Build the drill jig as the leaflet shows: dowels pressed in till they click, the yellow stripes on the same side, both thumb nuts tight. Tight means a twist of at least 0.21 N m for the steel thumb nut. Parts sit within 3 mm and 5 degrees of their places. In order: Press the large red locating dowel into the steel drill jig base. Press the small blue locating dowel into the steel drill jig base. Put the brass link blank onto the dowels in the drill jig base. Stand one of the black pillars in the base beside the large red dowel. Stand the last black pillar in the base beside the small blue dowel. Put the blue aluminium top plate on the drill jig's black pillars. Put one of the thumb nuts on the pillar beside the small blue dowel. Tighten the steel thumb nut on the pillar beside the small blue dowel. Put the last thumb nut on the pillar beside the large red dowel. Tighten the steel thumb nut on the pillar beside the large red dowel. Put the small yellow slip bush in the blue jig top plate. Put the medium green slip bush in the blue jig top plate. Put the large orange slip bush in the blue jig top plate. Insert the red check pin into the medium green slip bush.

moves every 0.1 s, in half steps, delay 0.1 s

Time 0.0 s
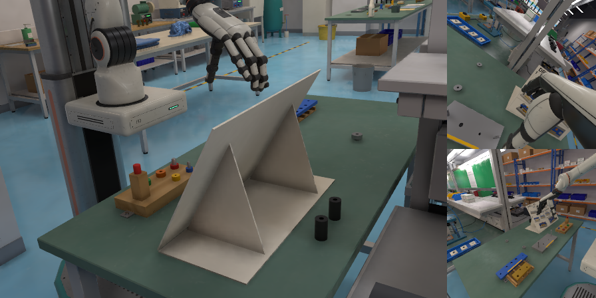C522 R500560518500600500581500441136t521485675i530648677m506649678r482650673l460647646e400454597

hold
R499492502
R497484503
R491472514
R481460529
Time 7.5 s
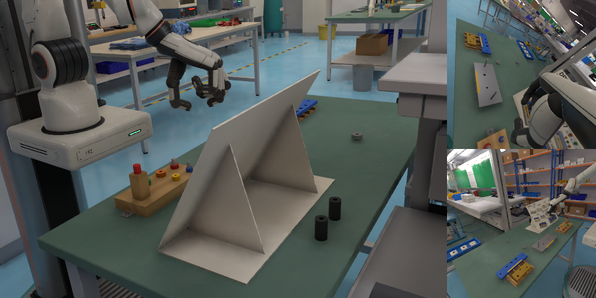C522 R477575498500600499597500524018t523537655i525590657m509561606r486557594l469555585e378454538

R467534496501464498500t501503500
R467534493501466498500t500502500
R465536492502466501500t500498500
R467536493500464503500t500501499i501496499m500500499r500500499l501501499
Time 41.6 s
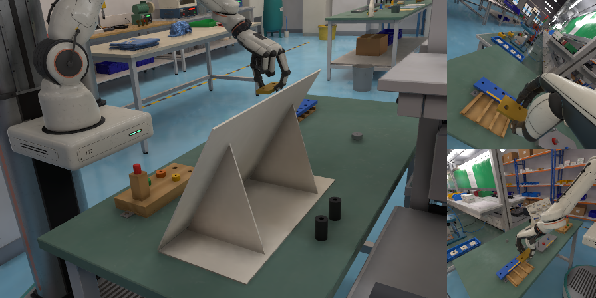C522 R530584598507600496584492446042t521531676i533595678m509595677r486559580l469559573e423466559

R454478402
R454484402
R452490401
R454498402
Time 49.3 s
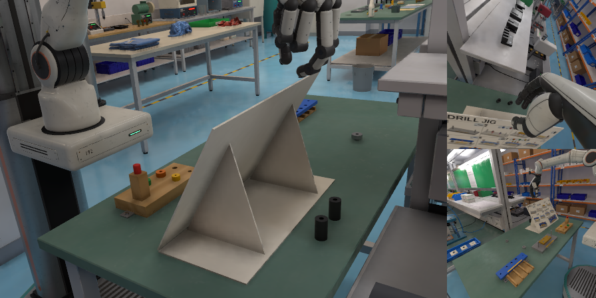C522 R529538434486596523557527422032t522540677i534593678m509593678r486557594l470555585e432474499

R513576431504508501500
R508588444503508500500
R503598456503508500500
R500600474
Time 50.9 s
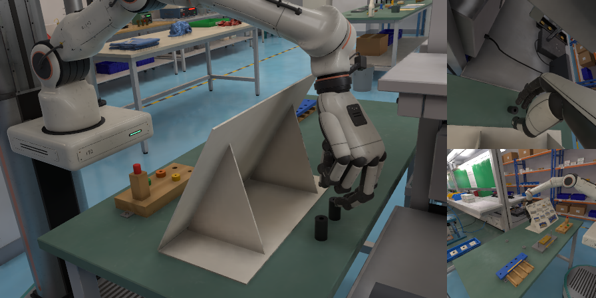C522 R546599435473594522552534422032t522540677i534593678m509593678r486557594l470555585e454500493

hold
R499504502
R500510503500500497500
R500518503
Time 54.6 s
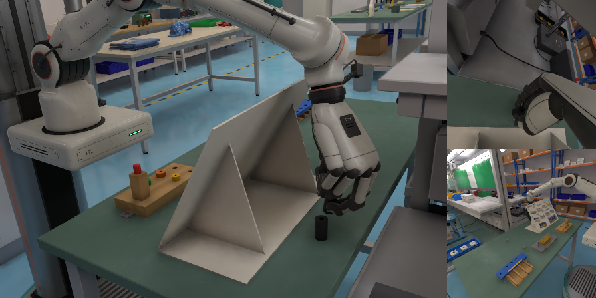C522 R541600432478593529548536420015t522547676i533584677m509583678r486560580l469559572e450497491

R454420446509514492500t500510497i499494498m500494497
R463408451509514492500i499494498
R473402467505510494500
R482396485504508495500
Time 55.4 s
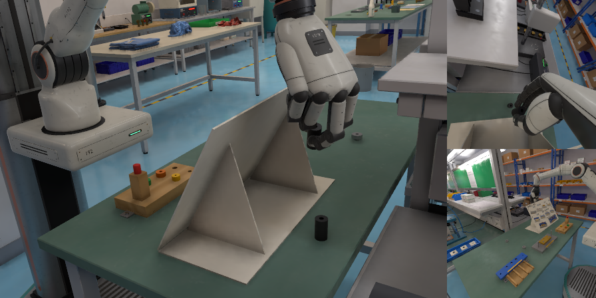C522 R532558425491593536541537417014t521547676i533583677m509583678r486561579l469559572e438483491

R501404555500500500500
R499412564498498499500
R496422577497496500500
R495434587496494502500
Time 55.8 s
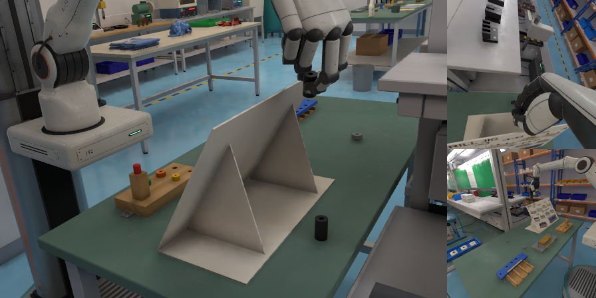C522 R532539438492593535542535416014t521547676i533583677m509583678r486561579l469559572e433474500

R493450596496494502500
R488468602495494503500
R485486609493492502500
R482504607493492502500
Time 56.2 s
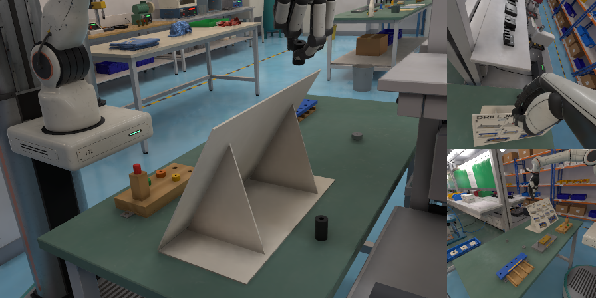C522 R530532460490595529546531416014t521547676i533583677m509583678r486561579l469559572e424464513

R479520604493492502500
R477534600493492502500
R475540596494494501500
R474546590496496502500
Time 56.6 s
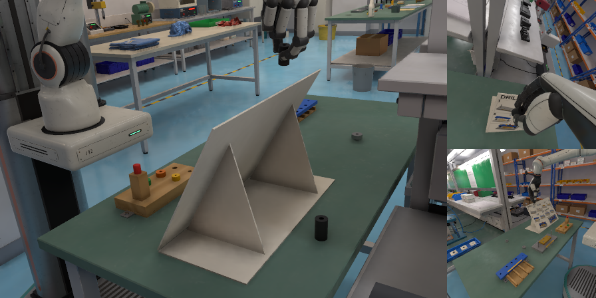C522 R526539482488597523550526417014t521547676i533583677m509583678r486561579l469559572e414459523

R473552589496496502500
R475554586496496502500
R477552587497496500500
R477552590497496500500
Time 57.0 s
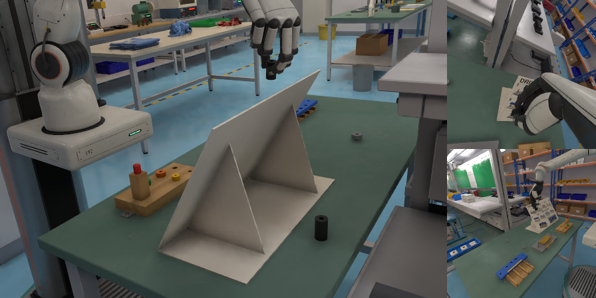C522 R521551502487597519552523418014t521547676i533583677m509583678r486561579l469559572e408456528

R482550591497498500500
R486546589497498500500
R486546592497498500500
R487544594497498500500
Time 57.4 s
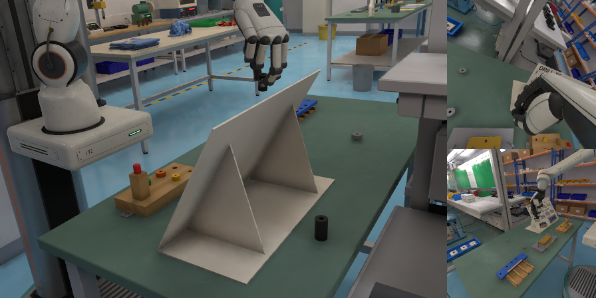C522 R518562522487598515553520418014t521547676i533583677m509583678r486561579l469559572e407456533

R489544595498498499500
R490544593498498499500t502509498m500493497
R492544592
R490546593500498500500
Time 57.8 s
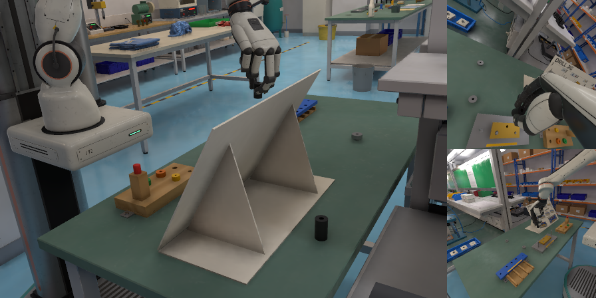C522 R516573543487598512555517418015t522547676i533583677m509582677r486561579l469559572e411458538

R492540585
R495532571500500500500
R496522551
R497518532
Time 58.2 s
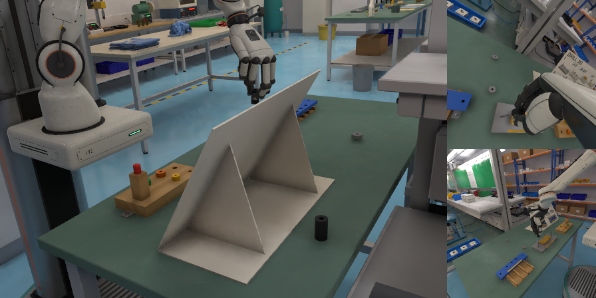C522 R515581560487599510555516418015t522547676i533583677m509582677r486561579l469559572e417460544

R498510512
hold
hold
hold
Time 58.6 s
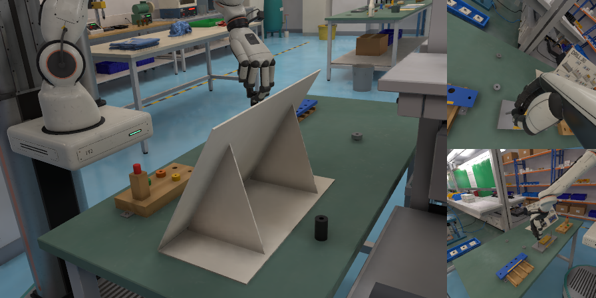C522 R515582561487599511555516418015t522547676i533583677m509582677r486561579l469559572e418461545

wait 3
R500496497
hold
hold
Rt500510497m499494497
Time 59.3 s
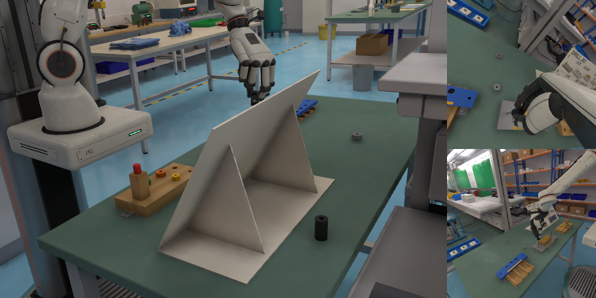C522 R515582561487599512555517418015t522547676i533583677m509582677r486561579l469559572e418460544

hold
R498498499500500497500
R497500500496500492500
R494502501493500486500
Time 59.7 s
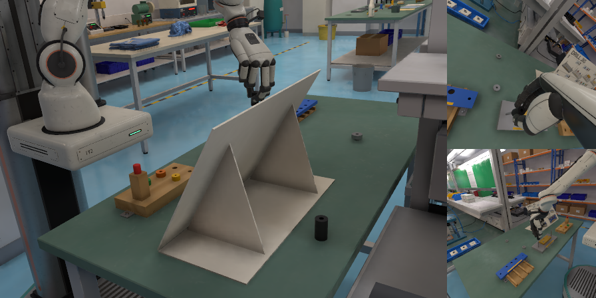C522 R516582561490599510556514418014t521547676i533583677m508582677r486561579l469559572e417460545

R494504501496500489500
R496504499
R498506499
R498504499
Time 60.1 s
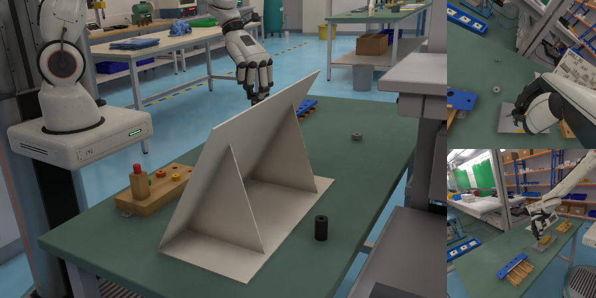C522 R515584561495599509556510418014t521547676i533583677m508582677r486561579l469559572e416460545

R498504499
R498504499
R498504499
R498502499498500499500
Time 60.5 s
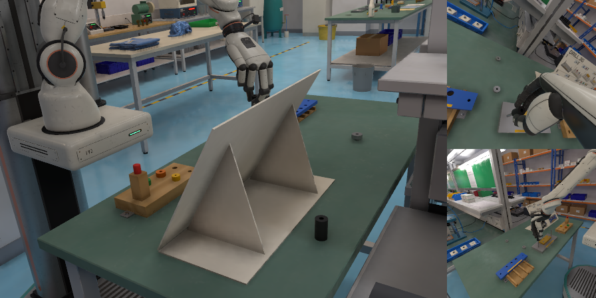C522 R515585561495599509556510418014t521547676i533583677m508582677r486561579l469559572e417460545

hold
R498500499
hold
hold
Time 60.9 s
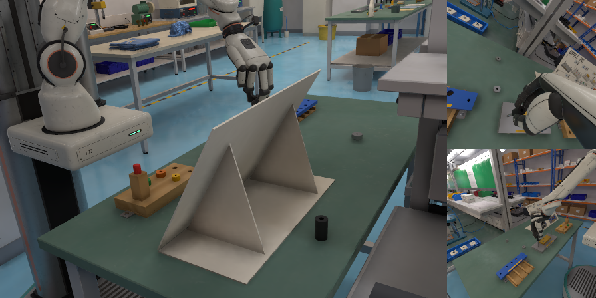C522 R515586561495600508556509418014t521547676i533583677m508582677r486561579l469559572e417460545

R498502499
R498508499
R498514499
R498518499
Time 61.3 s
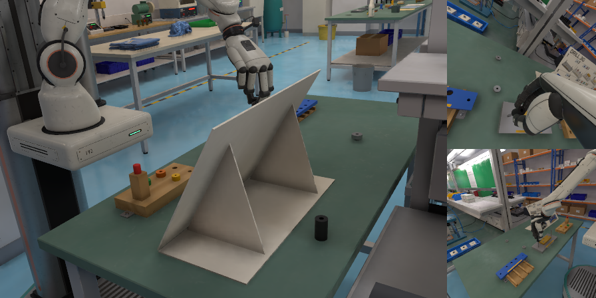C522 R515588561495600508556509418014t521547676i533583677m508582677r486561579l469559572e418461546

R497522497
R497526497
R498526499
R498526499
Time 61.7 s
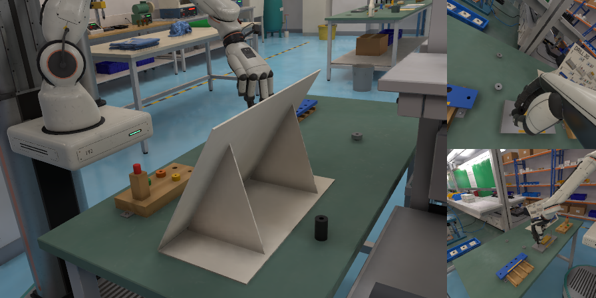C522 R515594561495600508556510418014t521547676i533583677m508582677r486561579l469559572e421462547

R497524500t499509498m500495498
R498522499
R498522499
R498520499
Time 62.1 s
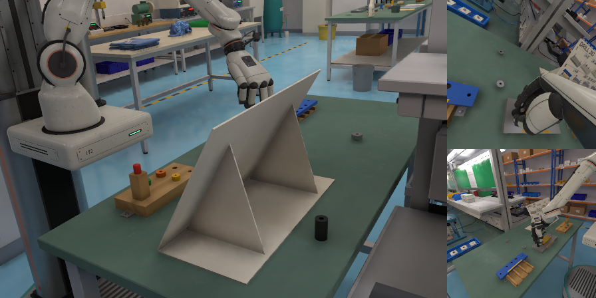C522 R515599561495600508556510418014t521547676i533583677m508582677r486561579l469559572e424464549

R498512499
R498506499
hold
hold
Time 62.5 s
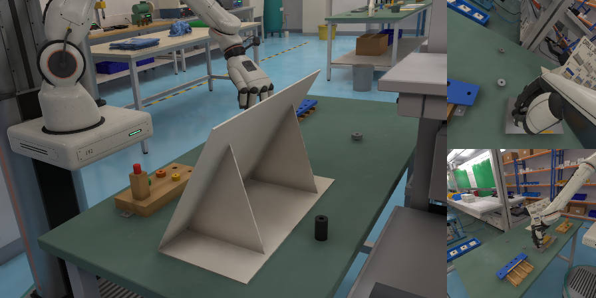C522 R515601561495600508556510418014t520547676i533582677m508582677r486561579l469559572e425465549

Rt501507498i499496499m500496498
Rt500502500i500499500m500499500
Rt500499500i500501500m500501500
Rt500499500i500501500m500501500
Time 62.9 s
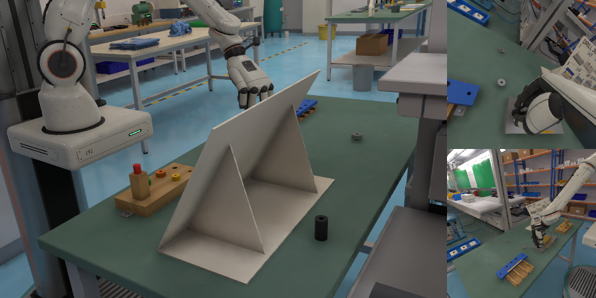C522 R515602561495600508556510418018t520545677i534584678m509583677r486561579l469559572e425465549

Rt500498500i500502500m500502500
Rt500498500i500502500m500503500
Rt500495500i500507500m500508500r500499502l500499502
Ri500507500m500508500r500500505
Rt501497500i500506500r500497508l501497507
Rr500499504l501499504
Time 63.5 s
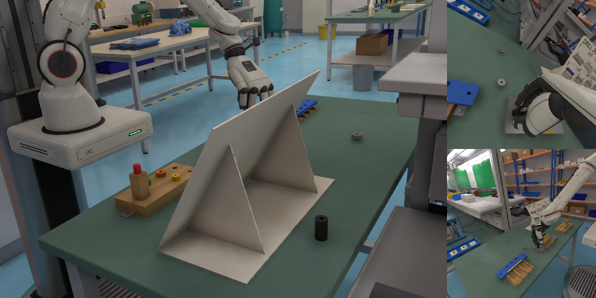C522 R515602561495600508556510418030t520540677i534591678m509592677r486561583l468558574e425465549

Rr500496506l501498507
R498488499r500498507l501499506
R498474499
R497462497
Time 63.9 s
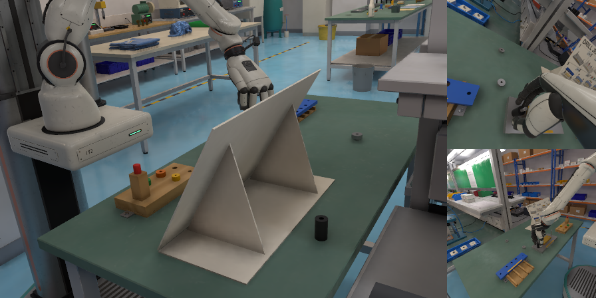C522 R515600561495600508556509418032t521540677i534593678m509593677r486557592l470555583e424464548

R496456492
R496454473502500501500
R497454453503502503500
R499446432502504504500
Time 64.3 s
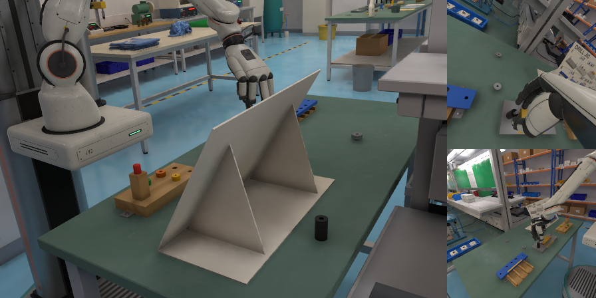C522 R515591557495599509556510418032t521540677i534593678m509593677r486557593l470555584e418460544

R502438419
R506434411502504504500
R507436410
R510438412500504503500
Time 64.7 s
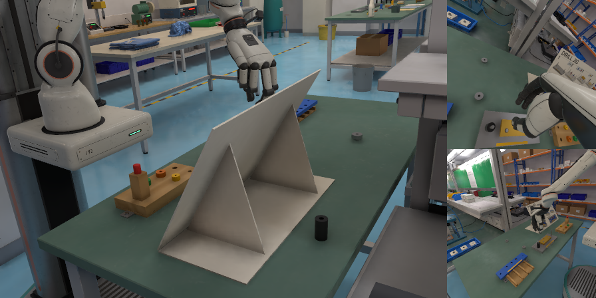C522 R516577539492599511553513417032t521540677i534593678m509593677r486557593l470555584e410457537

R512436411502504501500
R510436410503504503500
R509436411
R509434411500502503500
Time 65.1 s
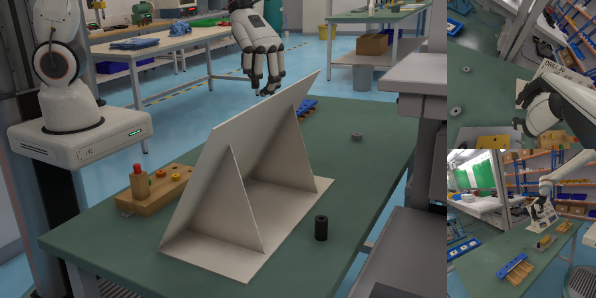C522 R518564520491599514551517415032t521540677i534593678m509593677r486557593l470555584e406456532

R507434413500504503500
R506434411500504503500
R506436411500504503500
R507438410
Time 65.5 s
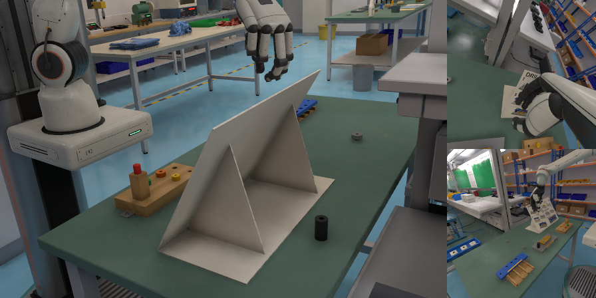C522 R520549500489598515548519415032t521540677i534593678m509593677r486557593l470555584e407456528

R507442410502504501500
R509448404502504501500
R513456399500504503500
R516468399502504504500
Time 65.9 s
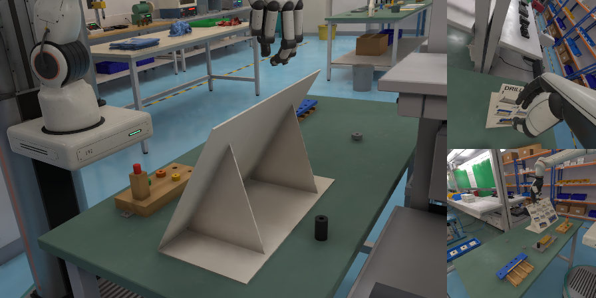C522 R523537479488598517546521414032t521540677i534593678m509593677r486557593l470555584e413458523

R520476394503504503500
R521490396503504503500
R523500394503504503500
R523514394503502503500
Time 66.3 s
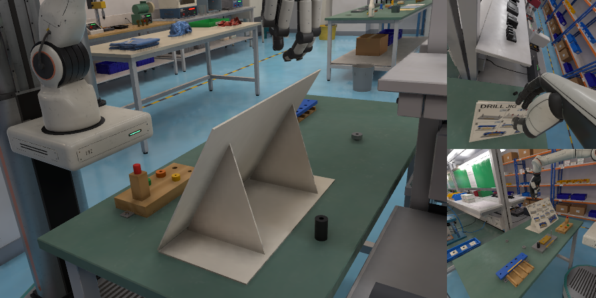C522 R528533453485596522542526413032t521540677i534593678m509593677r486557593l470555584e426466512

R521526396503502503500
R516542402502504501500
R512556411502504501500
R507570423500502503500
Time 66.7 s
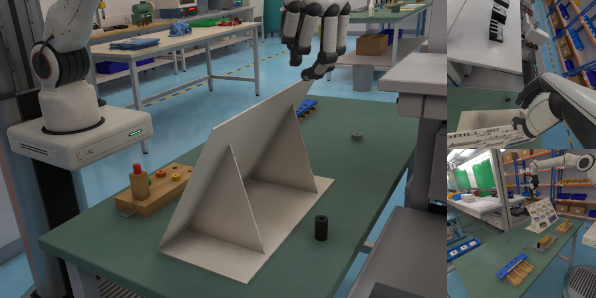C522 R532540434483595525539530413032t521540677i534593678m509593677r486557593l470555584e439479498

R504584433
R501594446500500500500
R499598457500500500500
R499602470500500500500
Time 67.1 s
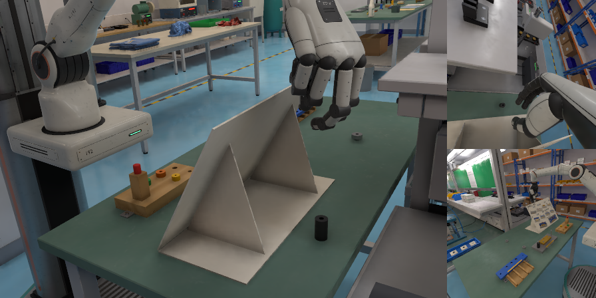C522 R532559420480594526539532414032t521540677i534593678m509593677r486557593l470555584e444490489

R501606483
R507606495500500500500
R509604505499500502500
R511592512
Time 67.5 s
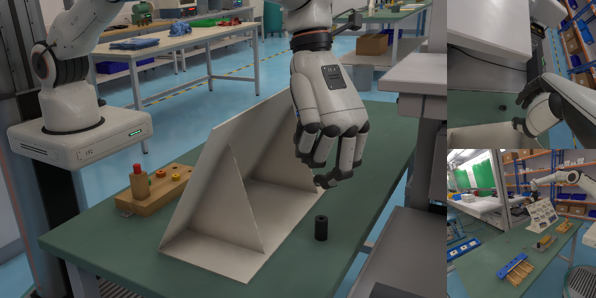C522 R533583416478594528538534414032t521540677i534593678m509593677r486557593l470555584e448498486

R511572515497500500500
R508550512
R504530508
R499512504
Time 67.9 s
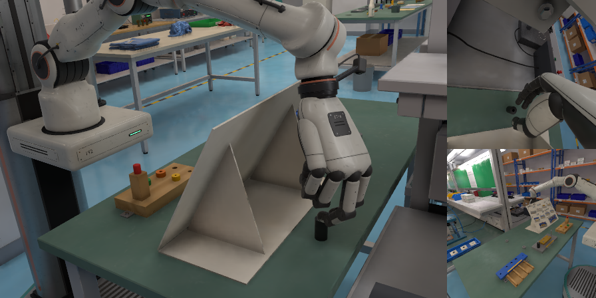C522 R535598418477594527538534414032t521540677i534593678m509593677r486557593l470555584e450501486

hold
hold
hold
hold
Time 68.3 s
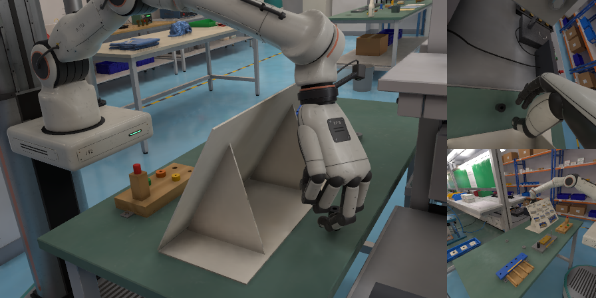C522 R535599419478594527538534414032t521540677i534593678m509593677r486557593l470555584e450501486

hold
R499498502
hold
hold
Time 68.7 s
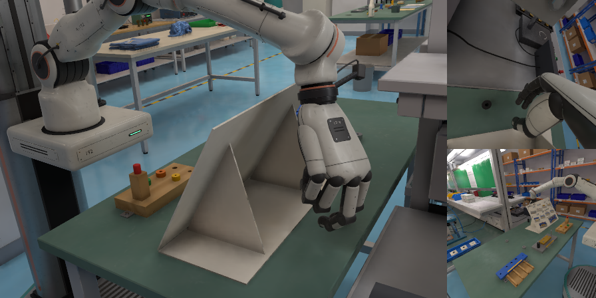C522 R535599419478594527538533414032t521540677i534593678m509593677r486557593l470555584e450501486

hold
R494502501
R491508498502500501500
R493518496
R494526498
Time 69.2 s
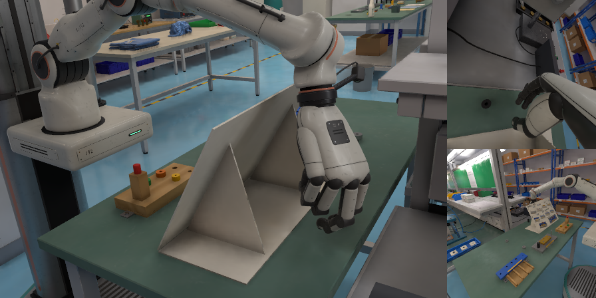C522 R534601418477593527538534414032t521540677i534593678m509593677r486557593l470555584e450502486

R497528500
R499526502
R499518502
R497510500
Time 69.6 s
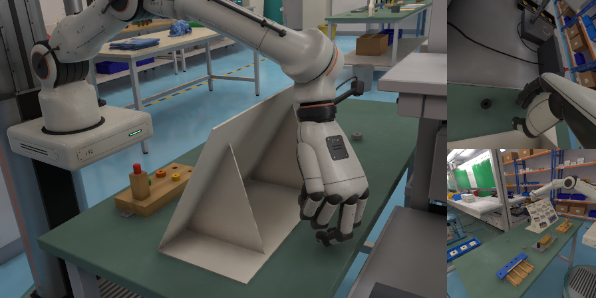C522 R534607418477593527538535414032t521540677i534593678m509593677r486557593l470555584e451504485

hold
hold
R499498502
Rt500505500i500496500m500496500
hold
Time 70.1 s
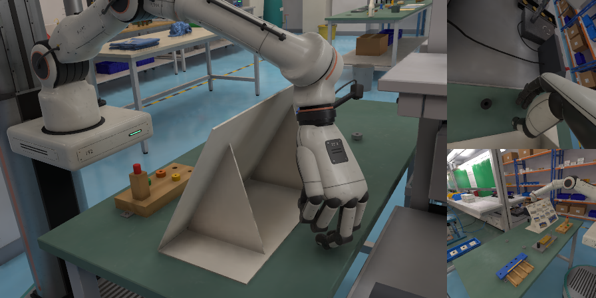C522 R534608418477593527538534414030t521541677i534592678m509592678r486557593l470555584e451504485

Rt500505500i500496500m500496500
Rt500504500i500496500m500496500
Rt500504500i500496500m500496500
Rt500504500i500496500m500496500
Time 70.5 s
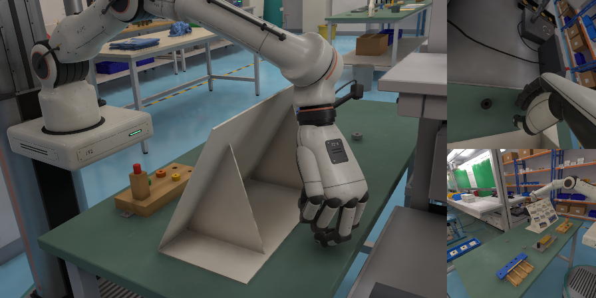C522 R534608418477593527538534414018t521547677i534586678m509586678r486557593l470555584e451504485

Rt500504500i500496500m500496500
Rt500504500i500496500m500496500
Rt500504500i500496500m500496500
Rt500504500i500496500m500496500
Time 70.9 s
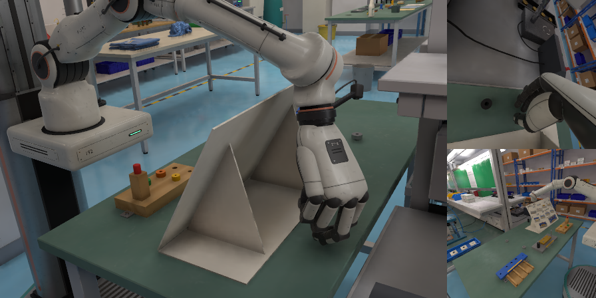C522 R534608418477593527538534414008t522552677i534581678m508581678r486557593l470555584e451504485

Rt500504500i500496500m500496500
Rt500504500i500495500m500496500
Rt500504500i500495500m500496500
Rt499500500i500499500m501500500
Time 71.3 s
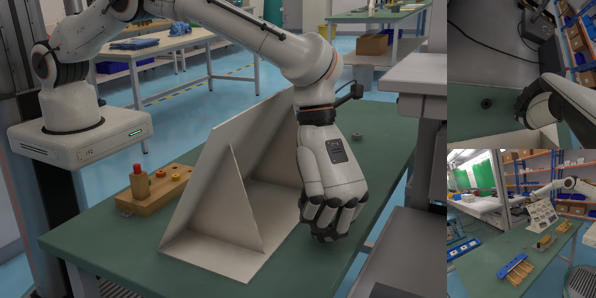C522 R534608418477593527538534414000t522557677i534576678m508576678r486557593l470555584e451504485

Rt500504498i499498499m500498499r500500499
Rt500509497i499497498m500496498r500500496l500501497
Rt501512496i499495498m499494498l501501496
Rr500500496
Rt501509497m500496498r500500496l501501497
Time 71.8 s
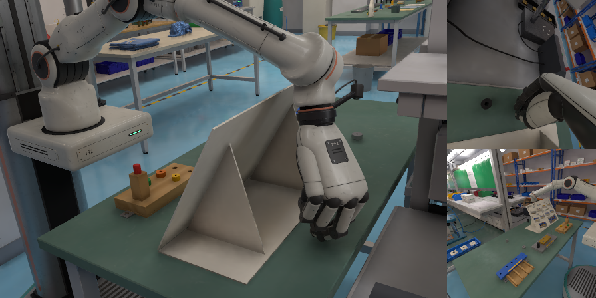C522 R534608418477593527538534414000t521561675i533574677m508574677r486557590l470556581e451504485

R499496504t501506498i499498499m500498499
R502490510500500497500t500495500i500506500m500507500r500500501l501500501
R511482522498500496500t500483501i501513501m500512500r500501505l500499502
R518472535498502493500t500480502i502517501m500512500r500500506l500499502
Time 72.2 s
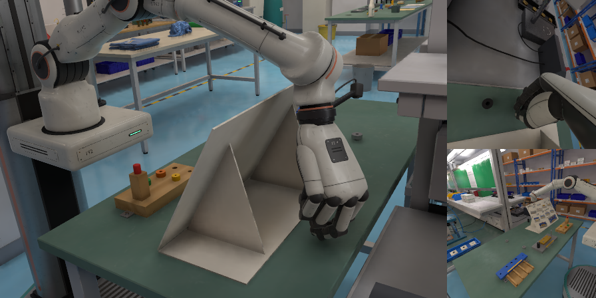C522 R535607420478594527539534414000t522559675i533577677m508577677r486557588l470557580e451502486

R527468546496502492500t500484501i500513501m500513501r500500503l500500502
R538466552495502491500r499500502l500500502
R543472549495502491500l500500503
R545482540498502490500r500500501
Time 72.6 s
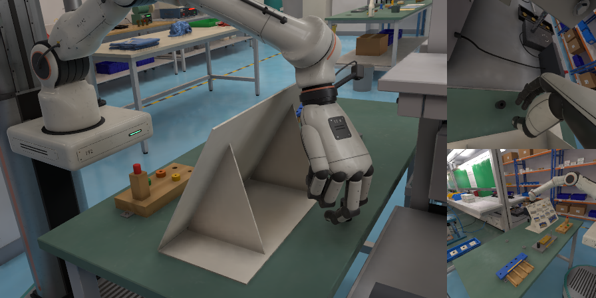C522 R543600430485596524539528412031t521540676i534593678m509592678r486557593l470556582e451495493

R536488525498502493500
R524494512l501499501
R513496506500500497500
hold
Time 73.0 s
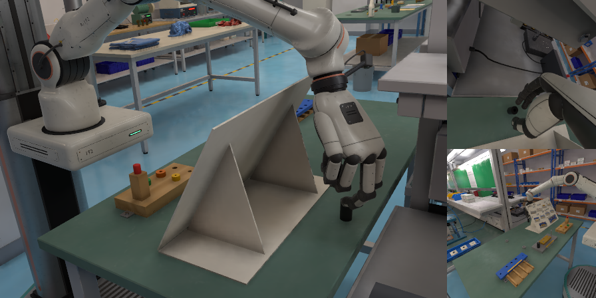C522 R551598434489597523539525412032t522539676i534593678m509593678r486557594l470556585e453497495

hold
hold
R498502499
R500510500
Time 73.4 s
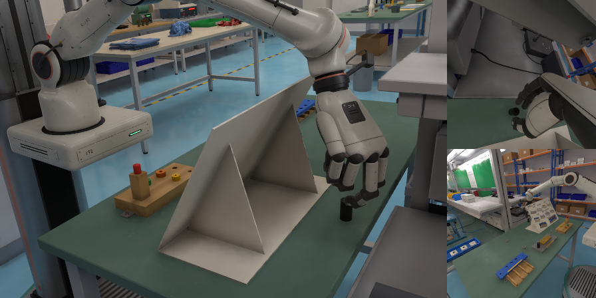C522 R551599434490597523540525412032t522539676i534593678m509593678r486557594l470555585e453497495

R500518500
R499524502
R499526502
R497526500500500500500
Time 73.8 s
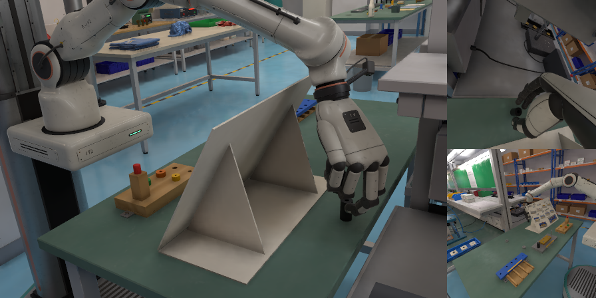C522 R551604435489597523540525412032t522539676i534593678m509593678r486557594l470555585e454499494

R497520500
R498510499
hold
R497498500
